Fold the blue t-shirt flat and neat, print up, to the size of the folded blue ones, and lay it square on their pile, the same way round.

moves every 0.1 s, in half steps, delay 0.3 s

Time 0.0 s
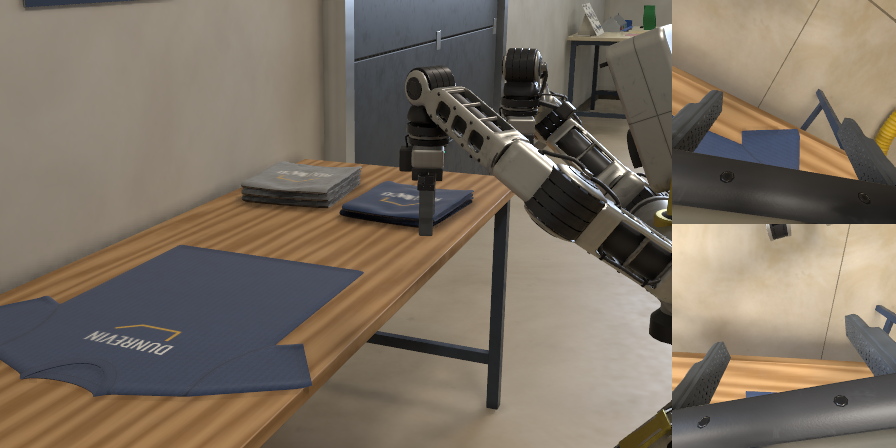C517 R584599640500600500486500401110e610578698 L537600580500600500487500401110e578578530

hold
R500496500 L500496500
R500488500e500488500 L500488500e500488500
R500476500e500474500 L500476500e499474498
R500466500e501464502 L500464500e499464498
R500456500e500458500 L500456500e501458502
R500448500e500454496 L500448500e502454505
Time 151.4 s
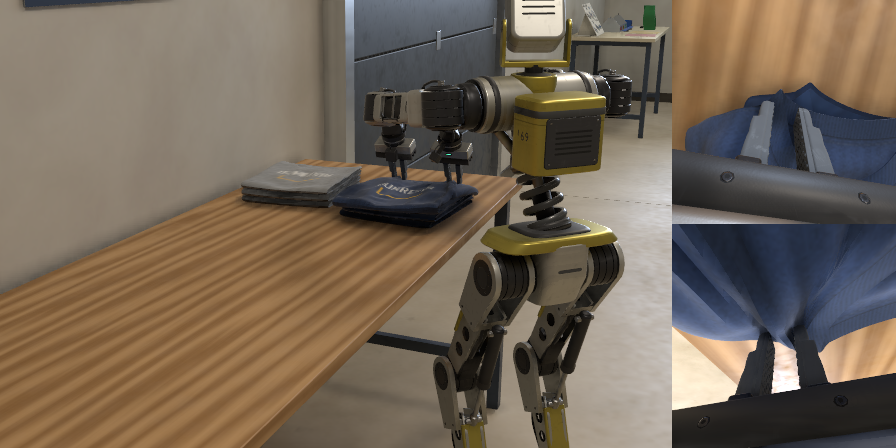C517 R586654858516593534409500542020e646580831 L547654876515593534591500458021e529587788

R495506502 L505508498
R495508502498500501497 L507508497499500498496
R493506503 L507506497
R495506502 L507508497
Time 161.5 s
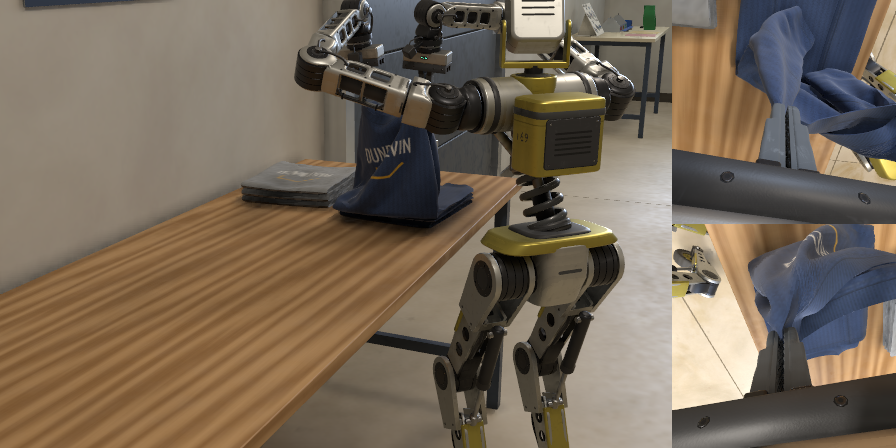C517 R556583784497599514409491541003e622536807 L520582801513599507590491457002e489555735

hold
R500500500 L500500500
hold
hold
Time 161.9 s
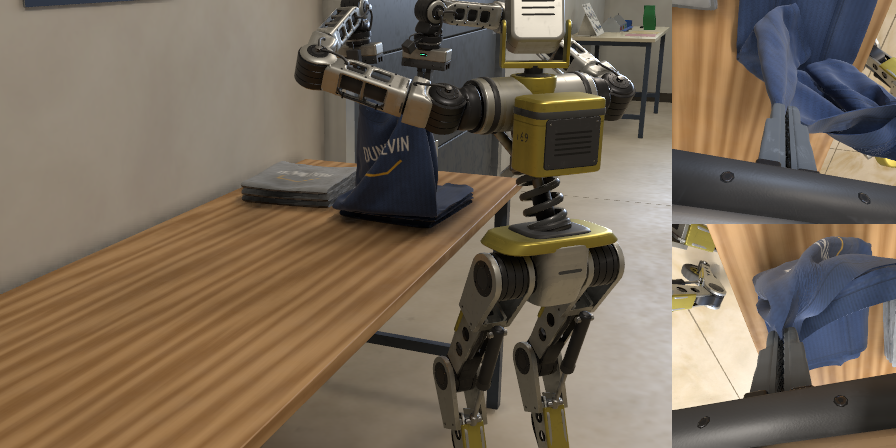C517 R554581780494599509410491542003e622537807 L518581797511599501590491458002e489554735

hold
hold
hold
hold
hold
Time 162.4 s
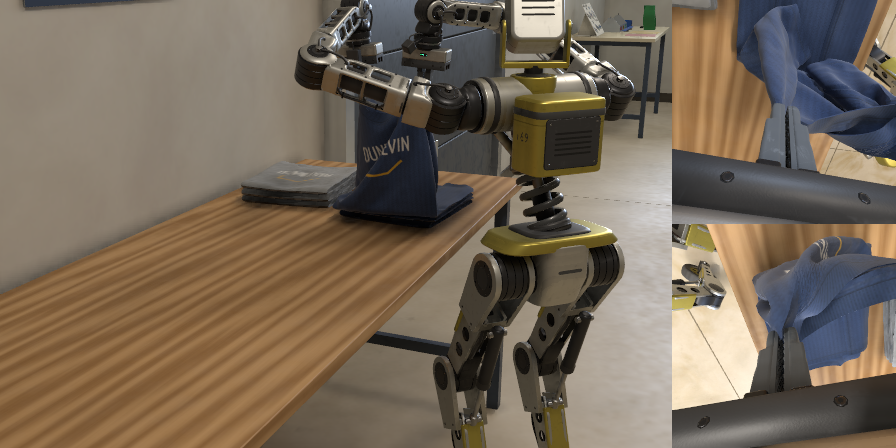C517 R554581780494599509410491542003e622537807 L518581797511599501590491458002e489554735

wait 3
L499500498
R498502495498500501500 L498504495497500503500
R495506489496500500500 L495508489495500504500
R493508485492500501500 L493510485495502504500
R492510482492500501500 L492510482494500505500
R494512481493500503500 L493510479492500506500
R494512481491500504500 L493512479494500505500
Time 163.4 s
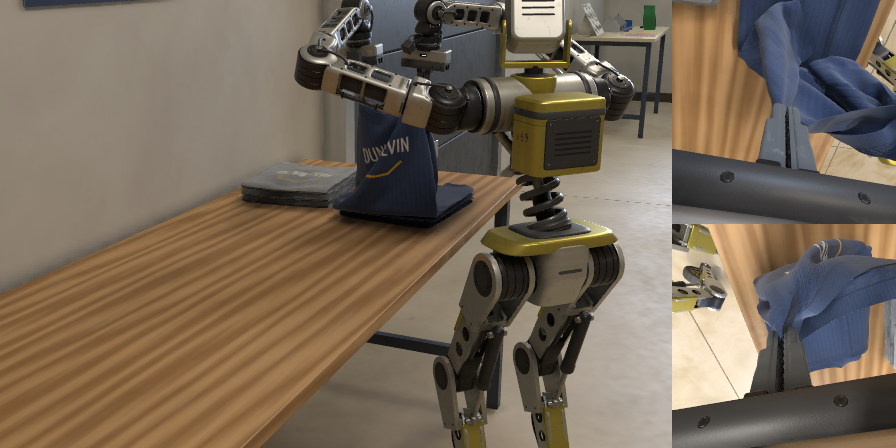C517 R554582780494600508410491542003e621537806 L518581797509600500590492458002e489554734

R493510484492500501500 L493510484495500504500e500496489
R494508487494498501500 L494508487495500502500e500494491
R497504493 L497504493496500502500e500496496
R499500498
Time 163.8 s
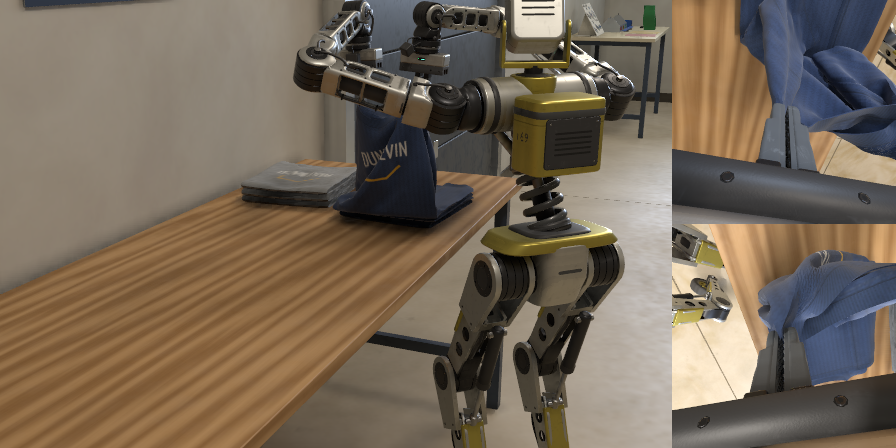C517 R552584775492600501410492542003e620539807 L516584792505600495590493458002e488555733

hold
hold
hold
hold
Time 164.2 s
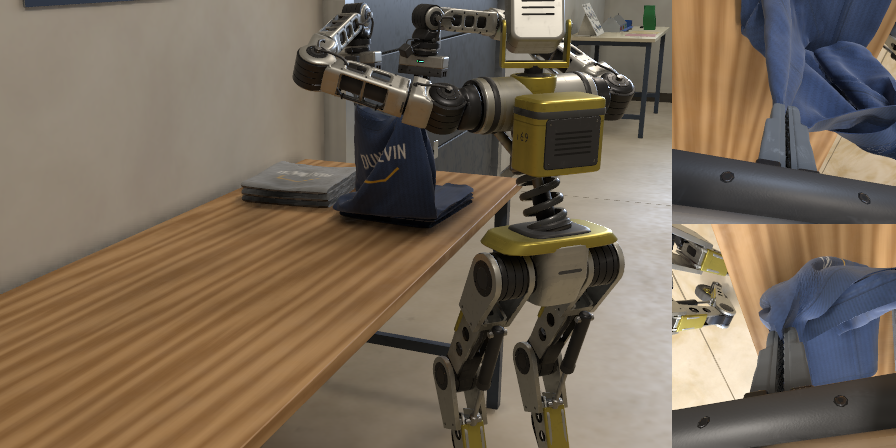C517 R551585774492600498409493542003e619540807 L515585790504600492591493458002e488555731

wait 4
R500500504500502500500 L500500504 B499500502
R500500509 L500500511 B497500504
R498500514 L500500515500502500500 B494500507
R497500519500502500500 L498498521 B492500509
R497500523 L499498527500502500500 B490500512
R498500529500504500500 L500500533500504500500 B488500514
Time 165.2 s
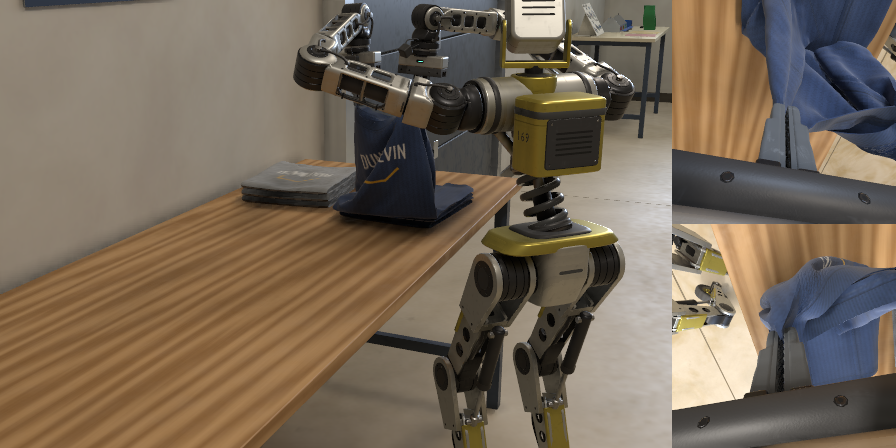C517 R551585774492600498409493542003e619540807 L515585790504600492591493459002e489554731

R498500534500504500500 L500500539501506502500 B487500516
R498498538501504502500 L500500544501506502500 B486500517
R497498543501506502500 L502500549500506500500 B485499518
R499500542500508500500 L503500551500506500500 B484499519
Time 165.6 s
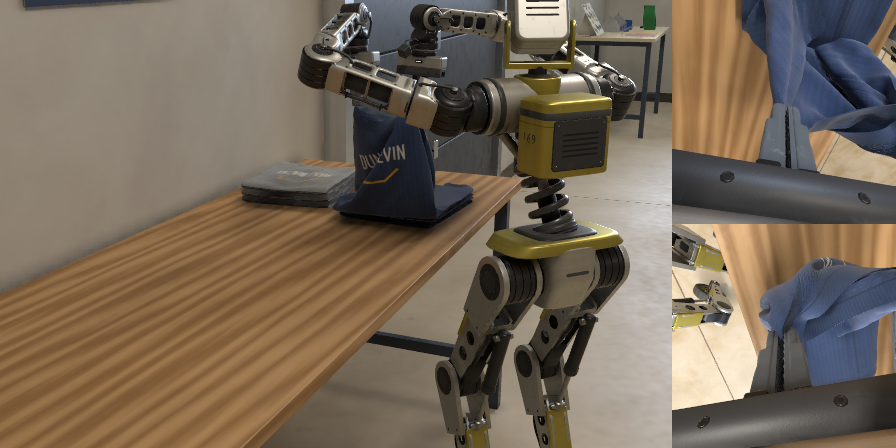C517 R550585773492600498409494541003e619541805 L514585789504600492591493460002e491553728

R500500544500506500500 L504500553500506500500 B484500519
R498500545500506500500 L502500554502506499500 B485500519
R500500544500508500500 L504500553502506499500 B486500518
R502500543500508500500 L505500550501508502500 B486500517
